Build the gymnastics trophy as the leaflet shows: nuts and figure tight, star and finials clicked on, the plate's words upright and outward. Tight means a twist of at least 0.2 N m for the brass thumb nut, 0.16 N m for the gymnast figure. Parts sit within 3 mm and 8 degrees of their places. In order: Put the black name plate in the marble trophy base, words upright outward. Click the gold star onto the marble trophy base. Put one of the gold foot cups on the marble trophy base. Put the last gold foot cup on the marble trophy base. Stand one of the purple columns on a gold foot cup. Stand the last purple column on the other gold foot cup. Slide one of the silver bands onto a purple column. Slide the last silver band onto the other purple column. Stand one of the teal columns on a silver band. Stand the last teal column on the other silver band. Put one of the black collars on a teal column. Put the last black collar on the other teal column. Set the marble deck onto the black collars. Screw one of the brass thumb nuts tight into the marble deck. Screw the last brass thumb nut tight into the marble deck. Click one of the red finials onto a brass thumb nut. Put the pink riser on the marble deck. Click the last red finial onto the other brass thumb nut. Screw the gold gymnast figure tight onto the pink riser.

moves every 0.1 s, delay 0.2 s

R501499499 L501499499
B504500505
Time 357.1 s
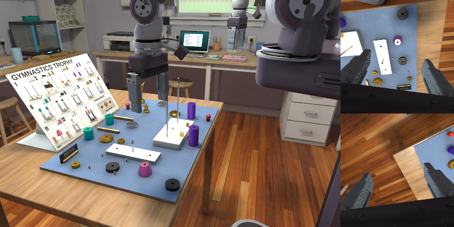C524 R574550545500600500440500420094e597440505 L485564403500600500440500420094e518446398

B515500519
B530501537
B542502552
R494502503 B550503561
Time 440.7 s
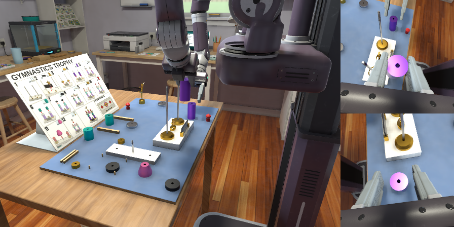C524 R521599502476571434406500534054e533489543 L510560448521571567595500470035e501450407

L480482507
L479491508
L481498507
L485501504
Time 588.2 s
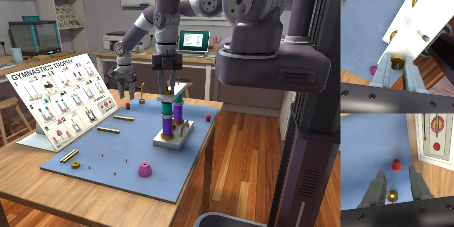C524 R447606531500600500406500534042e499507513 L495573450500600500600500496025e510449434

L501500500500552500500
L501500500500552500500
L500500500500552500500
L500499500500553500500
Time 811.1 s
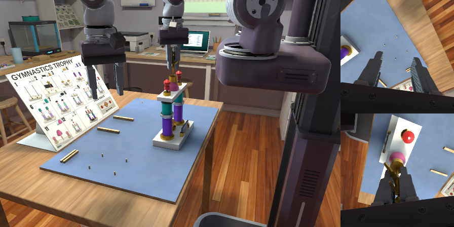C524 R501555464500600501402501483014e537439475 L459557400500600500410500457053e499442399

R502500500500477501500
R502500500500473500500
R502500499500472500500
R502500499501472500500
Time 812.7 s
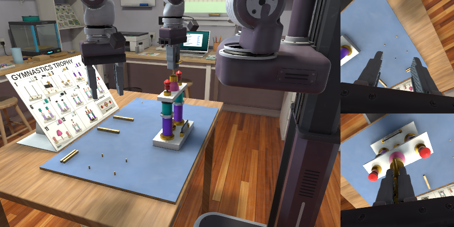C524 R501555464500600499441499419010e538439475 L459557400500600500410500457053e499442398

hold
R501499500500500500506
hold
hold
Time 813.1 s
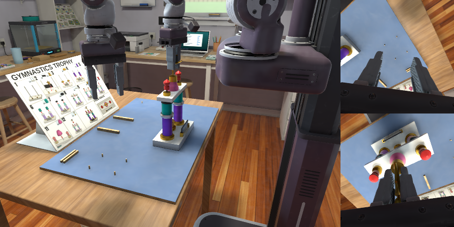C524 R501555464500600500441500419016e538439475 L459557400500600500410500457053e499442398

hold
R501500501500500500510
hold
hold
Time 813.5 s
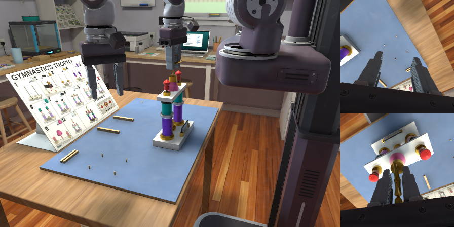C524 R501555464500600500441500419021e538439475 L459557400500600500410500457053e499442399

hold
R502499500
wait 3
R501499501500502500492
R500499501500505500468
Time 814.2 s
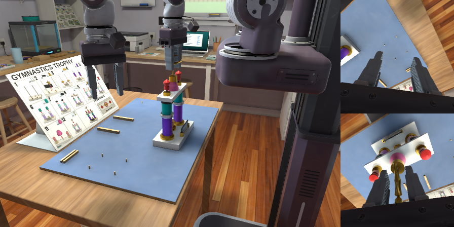C524 R501555464500600500441500419031e537439475 L459557400500600500410500457053e499442399

hold
hold
hold
R501499500500499500500
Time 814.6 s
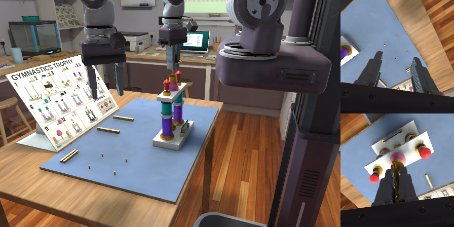C524 R501555464500600500438500422013e537439475 L459557400500600500410500457053e499442399

R501500500500490500500
R501500500500478500500
R501500500500463500500
R501499500500452500500
R501499500500448500500
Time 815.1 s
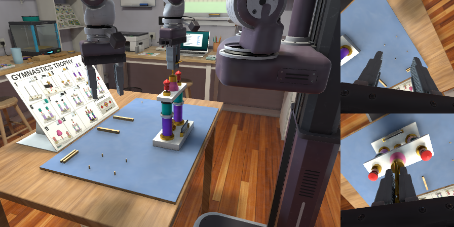C524 R501555464500600500450500413013e537439475 L459557400500600500410500457053e499442399

R501499500500448500500
R501499500500447500500
R501499500500447500500
R501499500501447500500
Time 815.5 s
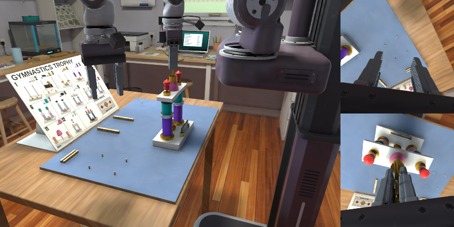C524 R500555464500600500520500402013e537439475 L458557400500600500410500457053e499442399

R501499500501447501500
R502499500500447500500
R502499500500447500500
R502499500500447500500
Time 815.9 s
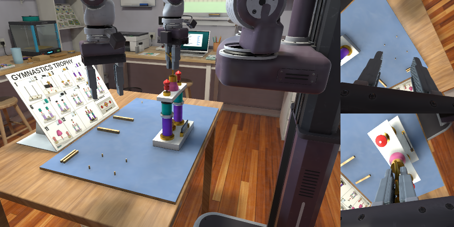C524 R500555464500600500583500444013e537439475 L459557400500600500410500457053e499442398

R501499501500447500500
R501499501500447500500
R501499501500447500500
R501499501500447500500
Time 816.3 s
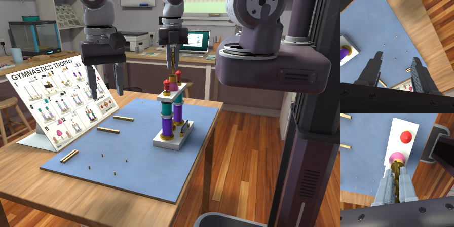C524 R500555464500600500598500518013e537439475 L459557400500600500410500457053e499442398

R501498501499448500500
R501498502499448500500
R501498502500449500500
R501498501500457500500
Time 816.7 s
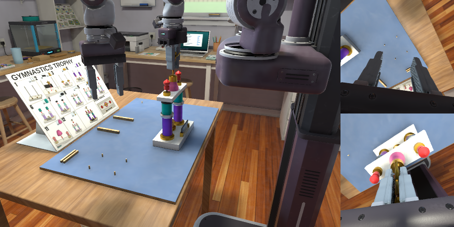C524 R500555464500600501558499582013e537439475 L459557400500600500410500457053e499442399

R501499501499469500500
R501499501499484500500
hold
R500498501500499500500
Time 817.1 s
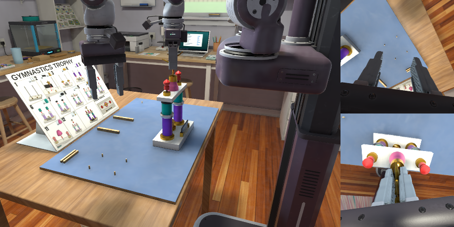C524 R500555464500600501499499600013e537439475 L459557400500600500410500457053e499442399

hold
hold
R501499501499501500540
R501499501499501500540
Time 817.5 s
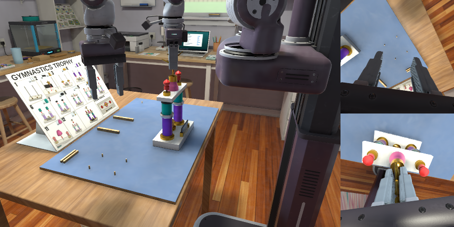C524 R500555464500600501494499600013e537439475 L459557400500600500410500457053e499442399

R501499501500500500540
R501499501500500500540
hold
hold
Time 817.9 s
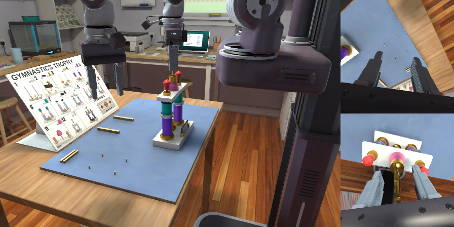C524 R500554464500600500494500600066e537439475 L459557400500600500410500457053e499442399

R501499500500502501500
R501499500500511501500
R502499500500522500500
R502499501500536500500
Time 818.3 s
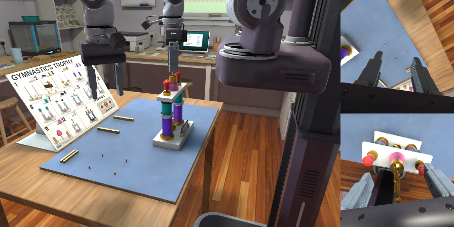C524 R500554464500600500496500600093e537439475 L459557400500600500410500457053e499442399

R502499501500547500500
R502500500500552500500
R502500500500553500500
R501499500500553500500
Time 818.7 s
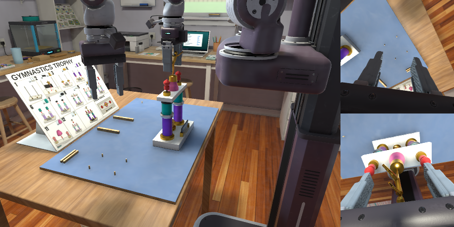C524 R500554465500600500543500590093e538439475 L459557400500600500410500457053e499442399

R501499501500552500500
R501499501500552500500
R501499500500553500500
R501499500500553500500
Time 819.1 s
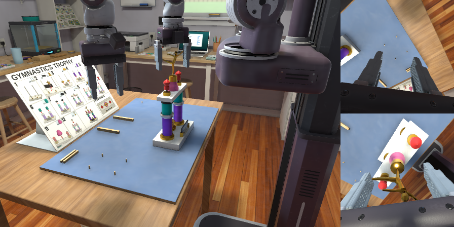C524 R500554464500600500590500543093e538439475 L459557400500600500410500457053e499442399

R502500500500553500500
R502500500500553500500
R502499500500552500500
R501499500500552500500
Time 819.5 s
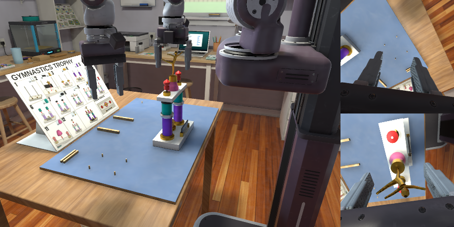C524 R500554465500600500595500468093e538439475 L459557400500600500410500457053e499442399

R501499500500553500500
R501499501500553500500
R501499501500553500500
R501500500500552500500
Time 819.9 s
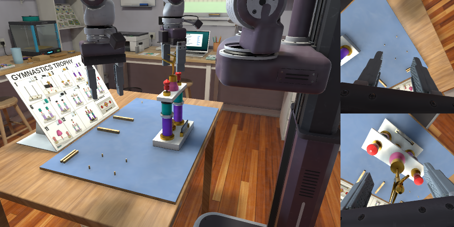C524 R500554464500600500537500407093e538439475 L459557400500600500410500457053e499442399

R502500500500552501500
R502500500500553501500
R502499500500553500500
R501499500500553500500
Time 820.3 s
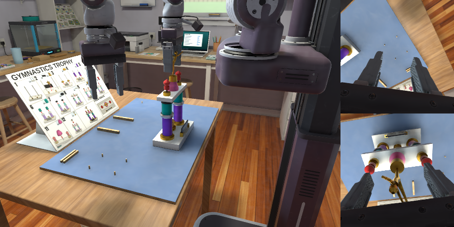C524 R500555464500600500461500408093e537439475 L458557400500600500410500457053e499442399

R501499500500552500500
R501499501500552501500
R501499501500553501500
R501500500500553501500
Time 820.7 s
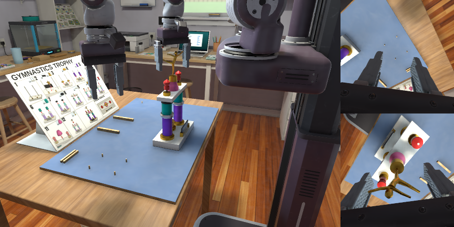C524 R500555464500600500412500453093e537439475 L459557400500600500410500457053e499442399

R502499500500553500500
R502499500500552500500
R501499501500551501500
R501499501500542501500
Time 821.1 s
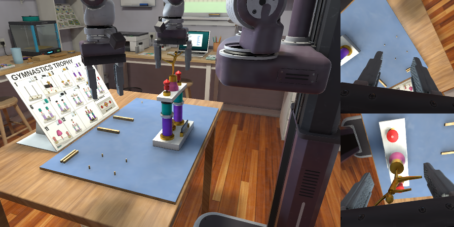C524 R500555464500600501407500537093e537439475 L459557400500600500410500457053e499442399

R502499500500530500500
R502499500500516500500
hold
hold
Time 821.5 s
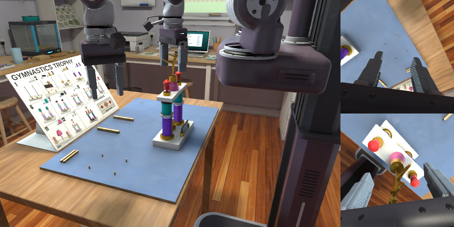C524 R500555464500600500446500584093e538439475 L459557400500600500410500457053e499442399

R501500501500500500460
R501500500500500500460
R501499500500500500460
R502499500500500500460
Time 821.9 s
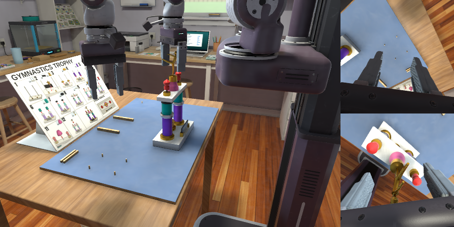C524 R500555464500600500450500587080e538439475 L459557400500600500410500457053e499442399

R502499501500500500461
hold
hold
hold
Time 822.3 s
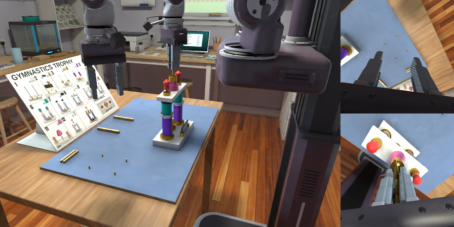C524 R501555464501600501450500587013e538439475 L459557400500600500410500457053e499442399

R499499500500489500500
R499499500500476500500
R499499500499463500500
R500499500499453500500
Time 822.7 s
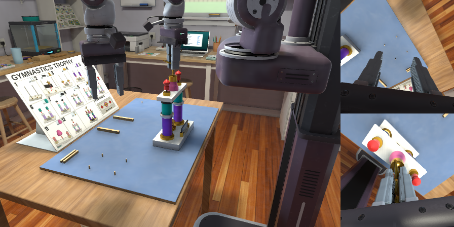C524 R501555464500600501441500581012e538439475 L459557400500600500410500457053e499442399

R500499500500448500500e497497499 Le501500500
R500499500500446500500
R500499500500446500500
R500499499500446500500
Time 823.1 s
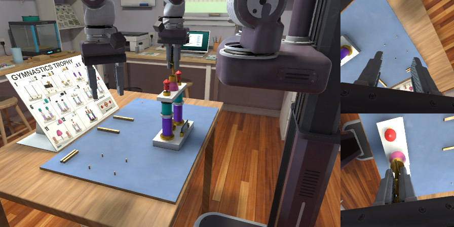C524 R501555465500600501407500536012e537439475 L459557400500600500410500457053e499442399

R500499499500446499500
R500499499500447499500
R501499499500447500500
R501499499501446500500
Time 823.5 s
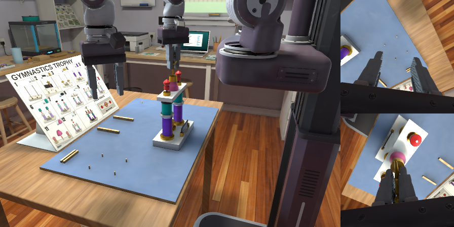C524 R500555465500600500413500451012e537439475 L459557400500600500410500457053e499442399

R501499499501446500500
R502499499501446500500
R502499499501446500500
R502499500501447500500
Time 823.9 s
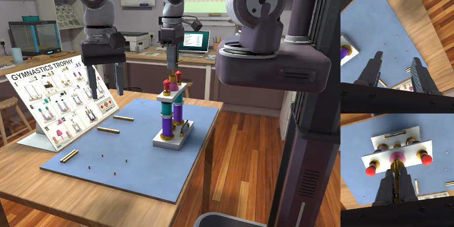C524 R500554465500600500472500404012e537439475 L458557400500600500410500457053e499442399

R502499500501447500500
R502499500500446500500
R503499500500446500500
R503499500500446501500
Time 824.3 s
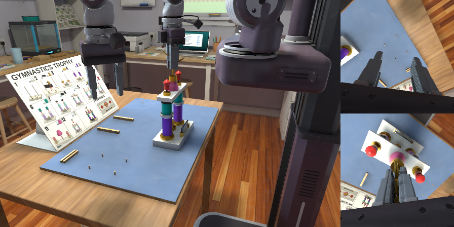C524 R500554464500600500547500412012e537439475 L458557400500600500410500457053e499442398

R502498501500447501500
R502498501500447501500
R502498501500446501500
R502498502500446500500
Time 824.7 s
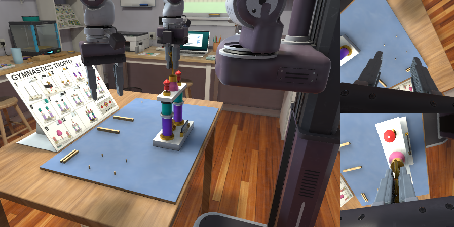C524 R500554464500600500592499461012e537439475 L458557400500600500410500457053e499442398

R502498502500447500500
R502499502500447501500
R501499502499446501500
R501499502499446500500
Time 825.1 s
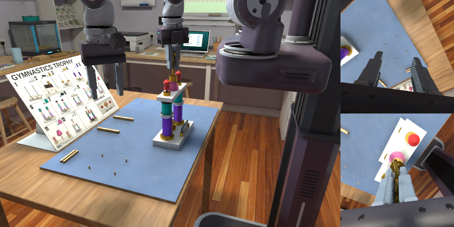C524 R500554464501600501589499545012e537439475 L459557399500600500410500457053e499442398

R501499501500447500500
R501499501500449500500
R501499501499457500500
R500499501499468500540
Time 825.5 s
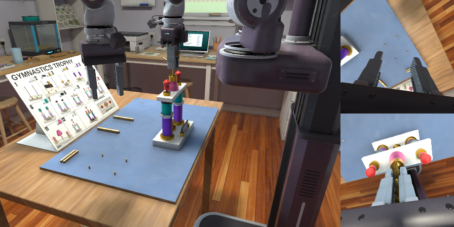C524 R501554464500600501541499591012e537439475 L459557400500600500410500457053e499442399

R501499501500483500540
R501499501500494500540
R501499500499499500540
R501499500499500500540
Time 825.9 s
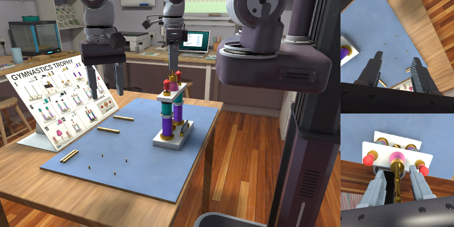C524 R500554464500600501496499600044e537438475 L459557400500600500410500457053e499442399

hold
R502499501500502500500
R502499501500511500500
R501500501500522500500
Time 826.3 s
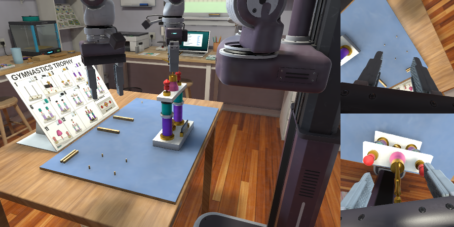C524 R500554464500600500495500600094e537438475 L459557400500600500410500457053e499442399

R501500500500536500500
R501499500500547500500
R501499500500552500500
R501499501500553500500
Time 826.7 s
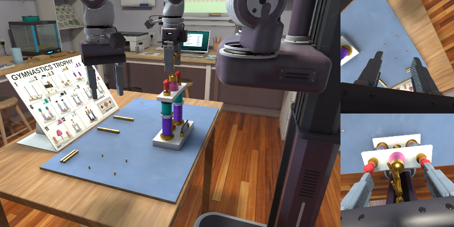C524 R500554464500600500525500597094e537439475 L459557400500600500410500457053e499442399

R501500501500553500500
R501499500500552500500
R501499500500552500500
R501499500500553500500
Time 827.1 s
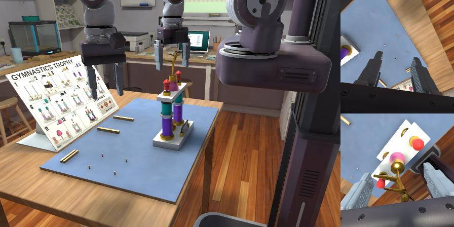C524 R500554464500600500590500543094e537439475 L459557400500600500410500457053e499442399

R502500500500553500500
R502499500500553500500
R502499500500552500500
R502499500500552500500
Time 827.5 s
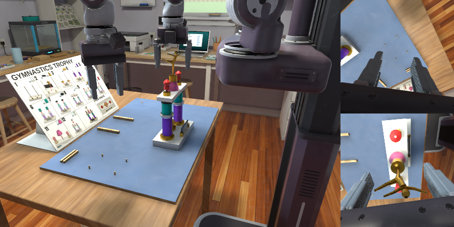C524 R500554464500600500595500468094e537439475 L459557400500600500410500457053e499442399

R502499501500553500500
R501499501500553500500
R501499501500553500500
R501499500500553500500
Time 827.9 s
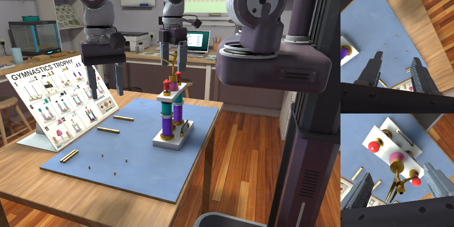C524 R500554464500600500545500411094e537439475 L459557400500600500410500457053e499442399

R502499500500553500500
R502500500500552500500
R502500500500552500500
R501499500500552501500
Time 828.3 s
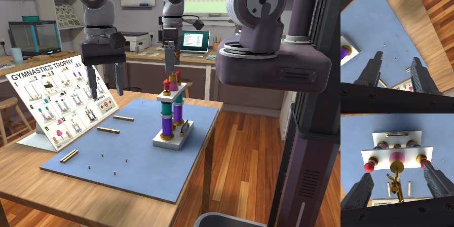C524 R500554464500600500470500405094e537439475 L459557400500600500410500457053e499442399

R501499501500553501500
R501499501500553500500
R501499501500553500500
R501499500500552500500
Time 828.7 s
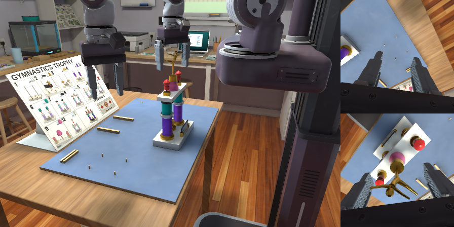C524 R500554464500600500417500444094e537439475 L459557400500600500410500457053e499442399

R502500500500552501500
R502500500500553501500
R501499501500553501500
R501499501500551500500
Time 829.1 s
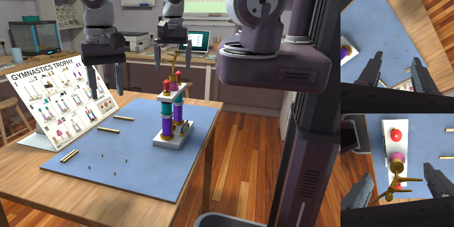C524 R500554464500600500404500528094e537439475 L458557400500600500410500457053e499442399

R502499500500542500500
R502499500500530500500
R501499500500516500500
hold
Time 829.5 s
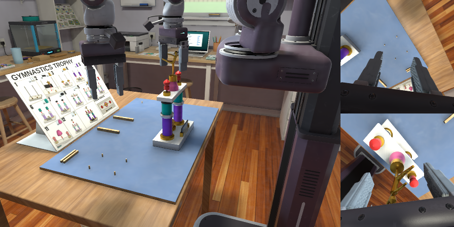C524 R500554464500600500442500582094e537439475 L458557400500600500410500457053e499442399

hold
R502500501500500501460
R502500501500500501460
R502499500500500500460
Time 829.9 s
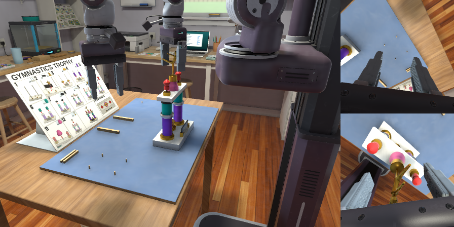C524 R500554464500600500450500587094e537439475 L459557400500600500410500457053e499442399

R501499500500500500460
R501499500500500500460
R501499500500500500477
R500499500
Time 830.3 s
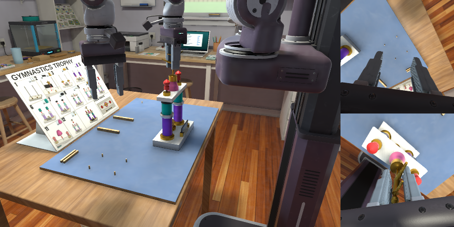C524 R500554464500600500450500587014e537439475 L459557400500600500410500457053e499442399

hold
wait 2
R500499500500489500500
R500499501500476500500
R500499501500463500500
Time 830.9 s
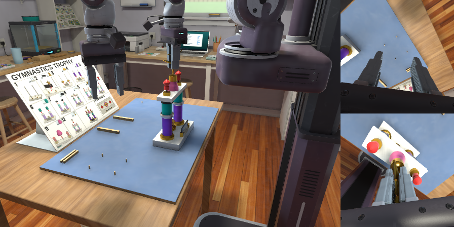C524 R501554464500600500449500586013e537439475 L459557400500600500410500457053e499442399

R500499500500453500500
R500499500500447500500
R500499500500446500500
R500499500500446500500
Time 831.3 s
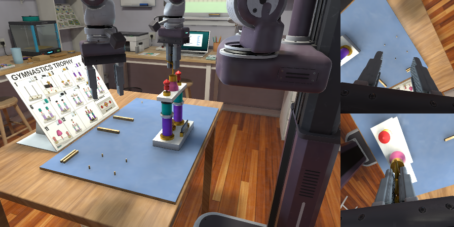C524 R501554465500600500410499545012e537439475 L459557400500600500410500457053e499442399

R500499499500447499500
R500499499500447499500
R501498499500446500500
R501498499501446500500
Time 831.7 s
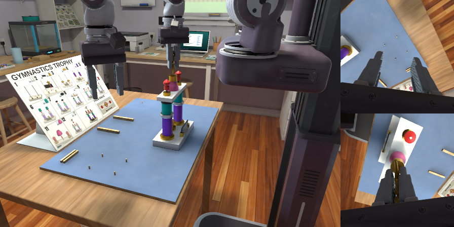C524 R501554465500600500405500469012e537439475 L459557400500600500410500457053e499442399

R501498499501446500500
R501498500501447500500
R502498500501447500500
R502498500501446500500
